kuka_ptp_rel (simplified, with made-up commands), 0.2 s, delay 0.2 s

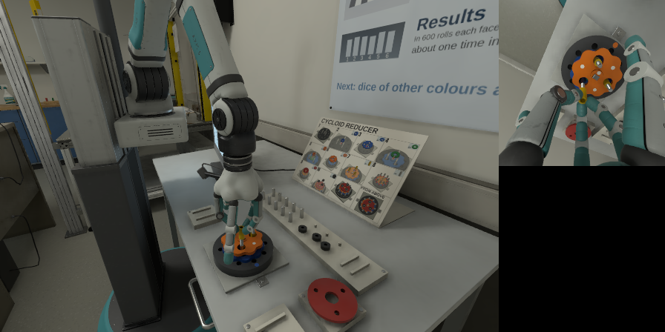R joints 65 34 118 -1 28 -54, 254 -413 115, 0 -1 -100, 99 -17 0, 8, tips 0 -11 146, 95 -31 143, 8 11 146, -7 10 146, -96 -31 142. Torso joints 671. Base. Camera 162 -835 436, 25 90 -37, 96 -28 -3

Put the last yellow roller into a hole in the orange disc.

PTP_REL {A1 0.03, A2 0.21, A3 -0.15, A4 0.00, A5 -0.06, A6 -0.02}
GRIP(0.0)
